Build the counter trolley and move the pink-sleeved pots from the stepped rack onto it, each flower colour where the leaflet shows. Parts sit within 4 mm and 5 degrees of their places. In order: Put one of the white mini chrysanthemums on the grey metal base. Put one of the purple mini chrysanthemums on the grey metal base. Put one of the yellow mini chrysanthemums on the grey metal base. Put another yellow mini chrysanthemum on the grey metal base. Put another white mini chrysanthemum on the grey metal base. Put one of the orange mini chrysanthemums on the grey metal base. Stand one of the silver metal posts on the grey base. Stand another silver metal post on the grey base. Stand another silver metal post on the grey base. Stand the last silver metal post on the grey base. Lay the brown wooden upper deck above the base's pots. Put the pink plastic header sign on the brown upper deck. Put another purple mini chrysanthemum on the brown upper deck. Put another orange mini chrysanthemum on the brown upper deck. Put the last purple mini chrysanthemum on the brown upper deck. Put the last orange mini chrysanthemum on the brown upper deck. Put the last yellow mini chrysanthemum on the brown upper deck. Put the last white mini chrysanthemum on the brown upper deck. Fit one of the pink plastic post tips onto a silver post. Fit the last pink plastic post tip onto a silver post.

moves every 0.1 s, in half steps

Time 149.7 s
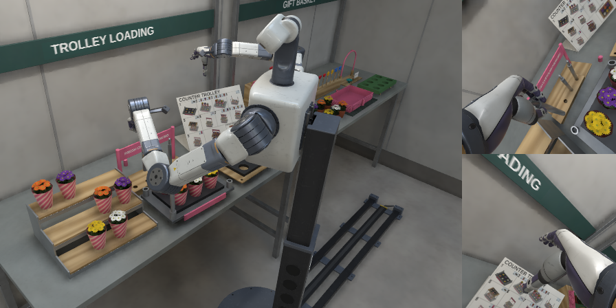C531 R470660708474591534444458571096t515488623i521606624m504606625r487607622l472604602e579635685 L420704599499600500528500404009t515468624i524445626m506442625r490460561l480462554e456688510

L511520421
L508534438
L506540464
L503538484
L500524498498500498500
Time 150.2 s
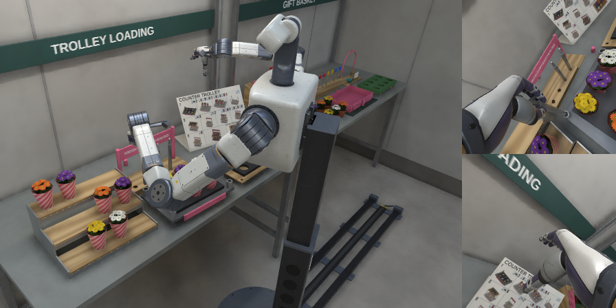C531 R470660708474591534444458571096t515488623i521606624m504606625r487607622l472604602e579635685 L421713587500600500528500404009t515468624i524445626m506442625r490460561l480462554e459694496

hold
hold
hold
L500500498
L500504500
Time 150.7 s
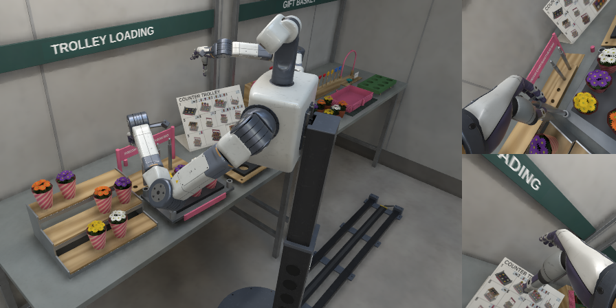C531 R470660708474591534444458571096t515488623i521606624m504606625r487607622l472604602e579635685 L421713588501600499528499404009t515468624i524445626m506442625r490460561l480462554e459694496

L500508502
L502512502
L502512502
L500512502
L500510502
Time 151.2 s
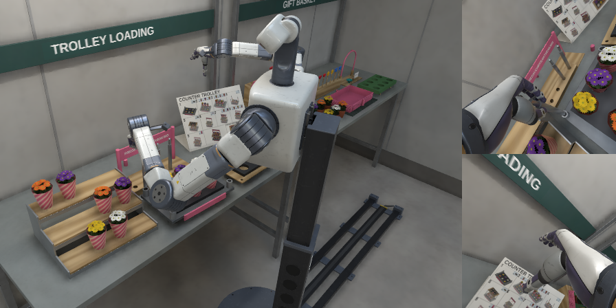C531 R470660708474591534444458571096t515488623i521606624m504606625r487607622l472604602e579635685 L421716588501600499528499404009t515468624i524445626m506442625r490460561l480462554e460694496

L500510500
L500510500
L500512500
L500512500
L500512500
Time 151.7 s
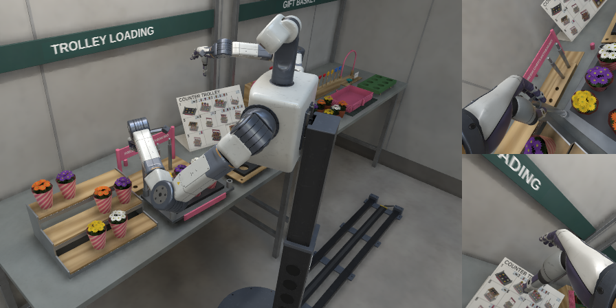C531 R470660708474591534444458571096t515488623i521606624m504606625r487607622l472604602e579635685 L421720588501600499528499404009t515468624i524445626m506442625r490460561l480462554e461695496

L500510500
L500510500
L500512500
L500512500
L500510500
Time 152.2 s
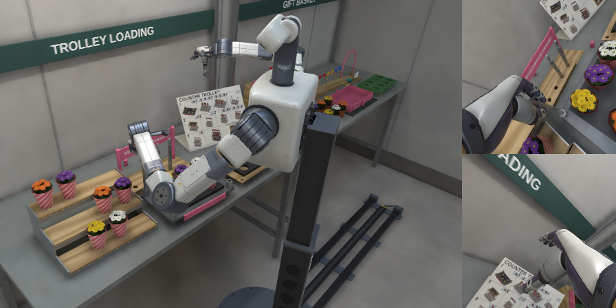C531 R470660708474591534444458571096t515488623i521606624m504606625r487607622l472604602e579635685 L421723588501600499528499404009t515468624i524445626m506442625r490460561l480462554e462696495

L500510500
L500512500
L500512500
L500510500
L500510500
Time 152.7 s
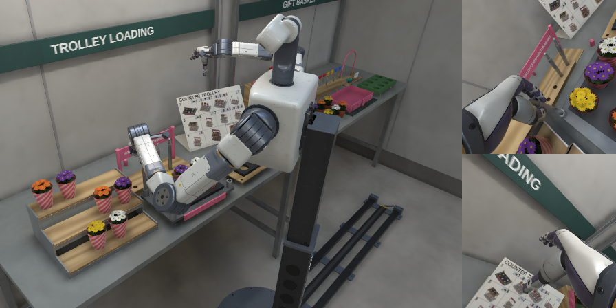C531 R470660708474591534444458571096t515488623i521606624m504606625r487607622l472604602e579635685 L421726588501600499528499404009t515468624i524445626m506442625r490460561l480462554e463697495

L502512500
L502512500
L500510500
hold
L500502500
hold
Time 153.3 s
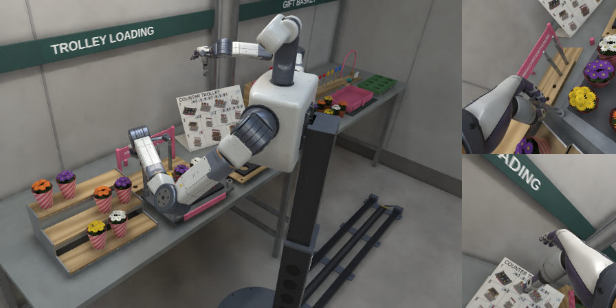C531 R470660708474591534444458571096t515488623i521606624m504606625r487607622l472604602e579635685 L421728588501600499528499404010t515468624i524445626m506442625r490460561l479462554e464698495

hold
Lt501488497i498506498m500505498l499500500
Lt500497499i500502499m500502499l499500500
Lt500501500i500499500m500499500l501500500
Lt500503500i500497500m500497500l501500500
Lt500505500i500493500m500494500
L500500500t500510500i501485500m500488500r500500502l500500502
Lt500506500i500489500m500491500
Lt500502500i499494500m500495500r500499503l500499504
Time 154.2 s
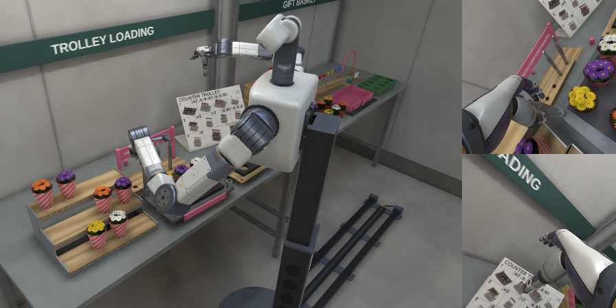C531 R470660708474591534444458571096t515488623i521606624m504606625r487607622l472604602e579635685 L421728588501600499528499404031t515477624i525431626m506431625r490460563l479462556e464698495

Lr500500502
Lr500500502
Lt500499500
Lr500500501l500500501
hold
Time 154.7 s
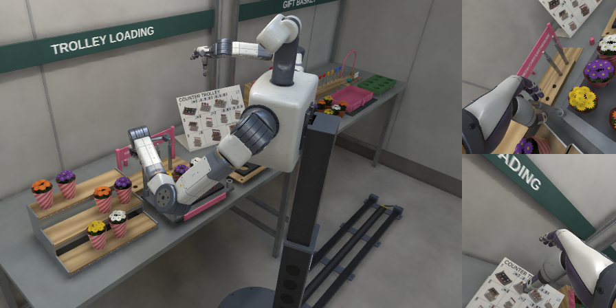C531 R470660708474591534444458571096t515488623i521606624m504606625r487607622l472604602e579635685 L421728588501600499528499404031t515476624i524431626m506430625r490460565l479461559e464698495

hold
L500476500
L500450500
L496432500
L490432497500498500500
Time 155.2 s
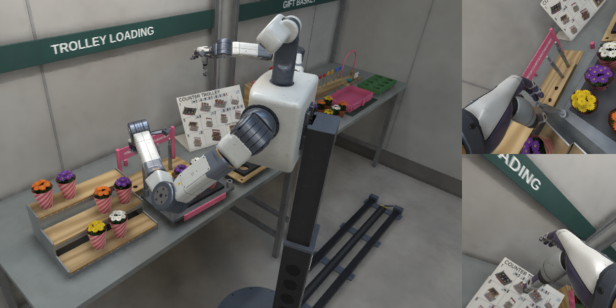C531 R470660708474591534444458571096t515488623i521606624m504606625r487607622l472604602e579635685 L421719588500600499528499404030t515476624i524431626m506430625r490460566l479461560e461695496

L470442492500496500500
L449458489500492500500
L423478483500490500500
L407492480500486500500
L401506478500486500500
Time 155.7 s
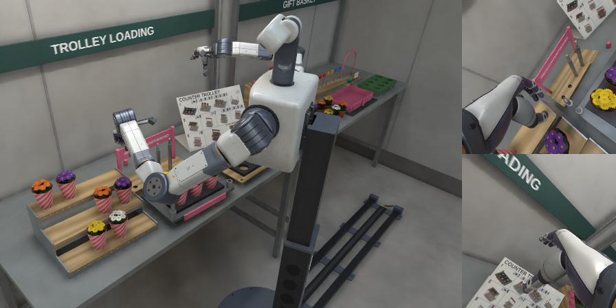C531 R470660708474591534444458571096t515488623i521606624m504606625r487607622l472604602e579635685 L408710585500600499534499406030t515476624i524431626m506430625r490460566l479461560e455688498

L403512478500486500500
L409516480500486502500
L419518483502488502500
L435518486502490502500
L453514489500492502500
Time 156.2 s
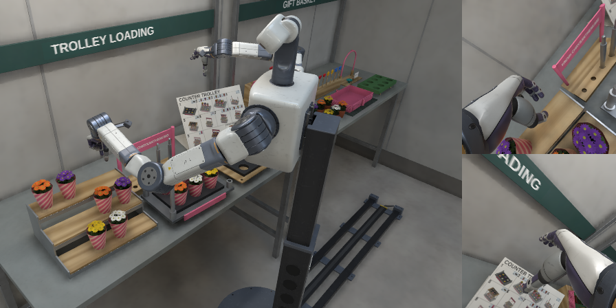C531 R470660708474591534444458571096t515488623i521606624m504606625r487607622l472604602e579635685 L383714580501600500546500411030t515476624i524431626m506430625r490460566l479461560e450681503

L476508495
hold
hold
hold
hold
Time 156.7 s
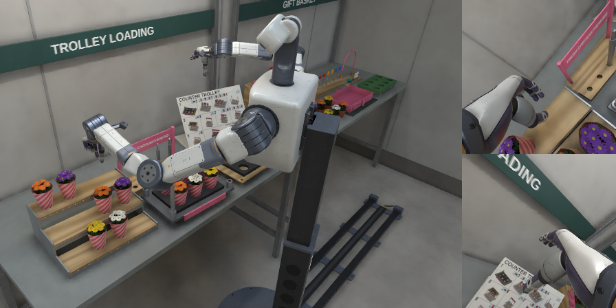C531 R470660708474591534444458571096t515488623i521606624m504606625r487607622l472604602e579635685 L380715579500600500547500412030t515476624i524431626m506430625r490460566l479461560e449680504

hold
R500500500 B499498500
B496491500
B493481500
B490471500
B486462500
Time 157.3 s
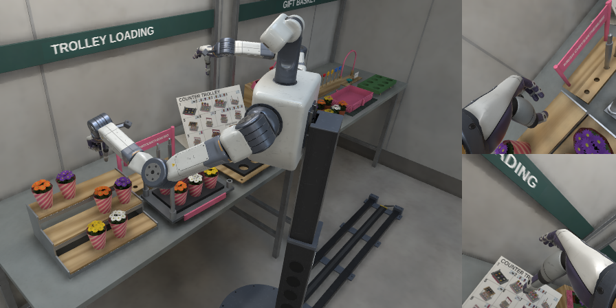C531 R473659711474590534444457571096t515488623i521606624m504606625r487607622l472604602e585635691 L383715582500600500547500412030t515476624i524431626m506430625r490460566l479461560e455680509

B483454500
B481449500
B479444500
B479440500
B478438500
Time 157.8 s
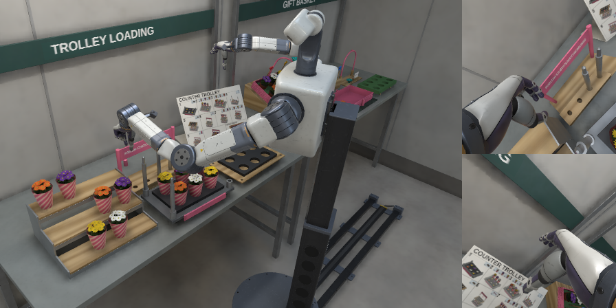C531 R496660736474591534444457571096t515488623i521606624m504606625r487607622l472604602e605635714 L406715607500600500547500412030t515476624i524431626m506430625r490460566l479461560e475680532

B477437500
B478439500
B479444500
B481447500
B483453500
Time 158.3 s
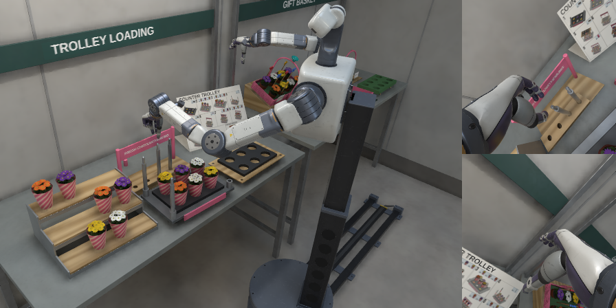C531 R518660761474591533444458572096t515488623i521606624m504606625r487607622l472604602e629635739 L428714632500600500547500412030t515476624i524431626m506430625r490460566l479461560e499680558

B485460500
B489468500
B492478500
B495488500
hold
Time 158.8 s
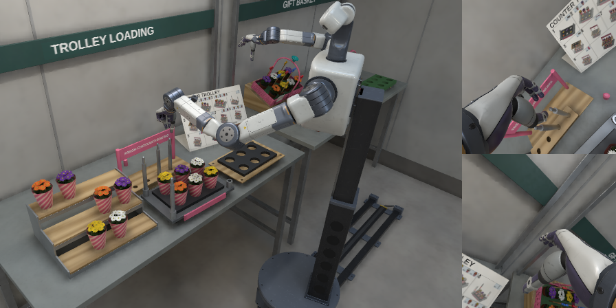C531 R531660776474591533444458572096t515488623i521606624m504606625r487607622l472604602e640635752 L441714647500600499547500412030t515476624i524431626m506430625r490460566l479461560e510680570

hold
hold
hold
hold
hold
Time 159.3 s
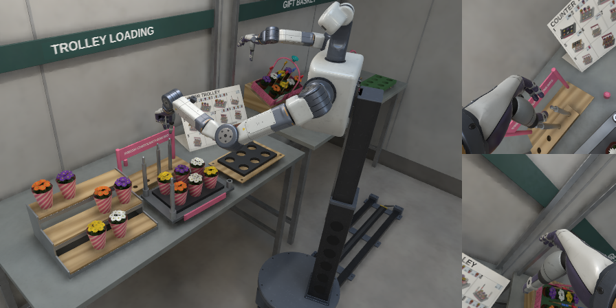C531 R530660774474591534444458571096t515488623i521606624m504606625r487607622l472604602e640635751 L440715645500600500547500412030t515476624i524431626m506430625r490460566l479461560e510680570

hold
hold
hold
hold
L500508502
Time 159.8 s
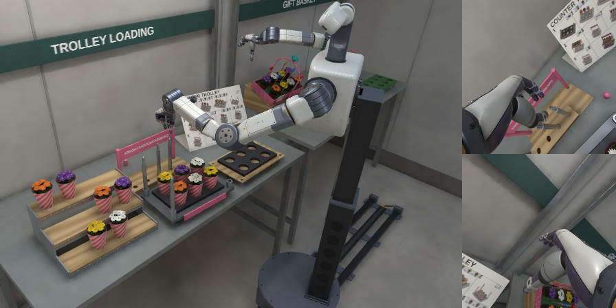C531 R530660774474591534444458571096t515488623i521606624m504606625r487607622l472604602e640635751 L440715645500600500547500412030t515476624i524431626m506430625r490460566l479461560e510680570

L502516504
L502526504
L500530500
L498522498
hold
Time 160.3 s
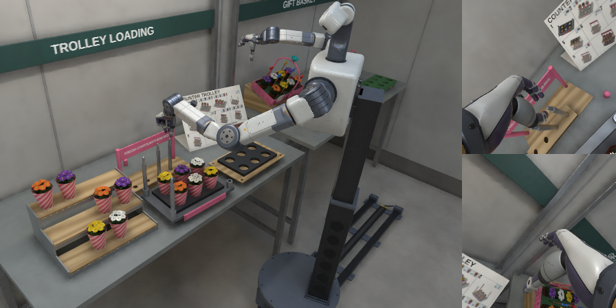C531 R530660775474591534444458571096t515488623i521606624m504606625r487607622l472604602e640635752 L440721646500600500547500412030t515476624i524431626m506430625r490460566l479461560e511682571

hold
hold
L500522500
L500546500
L500562500
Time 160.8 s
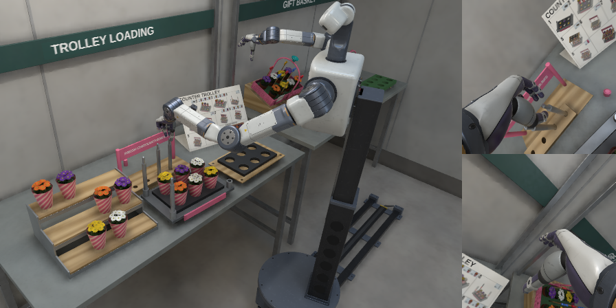C531 R531660775474591534444458571096t515488623i521606624m504606625r487607622l472604602e640635752 L440727646500600500547500412030t515476624i524431626m506430625r490460566l479461560e512683572

L500562502
L500556502
L500542500
L502526500
hold
